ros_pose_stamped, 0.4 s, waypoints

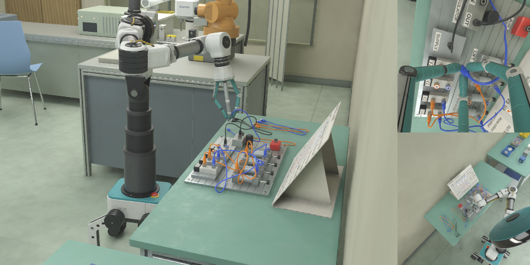R 479 -324 165, 20 -7 -98, 92 -34 21, 10, tips 0 -12 198, 10 5 199, -10 5 199. Base. Camera 683 -2142 787, -17 92 -36, 98 19 3
pose: {position: {x: 0.4786, y: -0.3244, z: 0.1651}, orientation: {x: 0.816, y: 0.567, z: 0.063, w: 0.087}}
gripper: {position: 0.0099}
thumb: {thumb_x: 0.0000, thumb_y: -0.0118, thumb_z: 0.1984}
index: {index_x: 0.0100, index_y: 0.0051, index_z: 0.1990}
middle: {middle_x: -0.0098, middle_y: 0.0051, middle_z: 0.1994}
base: {forward: 0.0000, left: 0.0000, turn_left: 0.000}

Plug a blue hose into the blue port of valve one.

pose: {position: {x: 0.4851, y: -0.3832, z: 0.1095}, orientation: {x: 0.811, y: 0.564, z: 0.090, w: 0.129}}
gripper: {position: 0.0000}
thumb: {thumb_x: 0.0000, thumb_y: -0.0097, thumb_z: 0.1982}
index: {index_x: 0.0034, index_y: 0.0022, index_z: 0.1964}
middle: {middle_x: -0.0040, middle_y: 0.0025, middle_z: 0.1974}
base: {forward: 0.0001, left: 0.0001, turn_left: 0.000}
